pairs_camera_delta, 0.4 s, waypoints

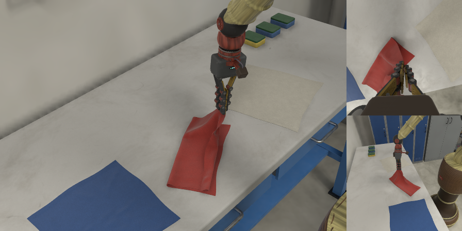R 155 -30 1211, -2 79 61, 92 -23 32, 1. Camera 868, -8 -77 -63

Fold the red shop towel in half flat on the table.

position x=-26 y=-18 z=-14 rotation rx=+0.5 ry=+0.7 rz=-0.8 grip=-1
